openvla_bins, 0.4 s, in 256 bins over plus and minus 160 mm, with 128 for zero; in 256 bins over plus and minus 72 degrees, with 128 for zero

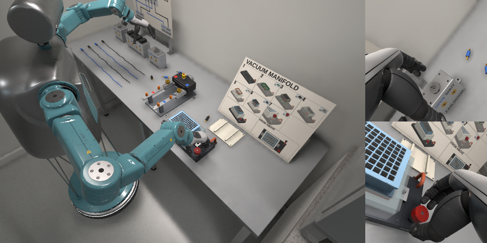R 58 117 903, 0 65 76, 92 -31 26, 40, tips 15 20 124, 21 74 125, 4 74 125. L -217 -467 1209, 1 64 77, -89 35 -28, 96, tips 15 12 123, 21 -106 124, 4 -106 125. Base. Camera 1636, -1 -64 -77

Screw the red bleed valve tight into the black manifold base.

128 129 128 128 93 86 106 128 128 128 128 128 128 128 128 128 128 128 128 128 128 128 255 128 128 128 128 128 128 128 128 128 128 128 128
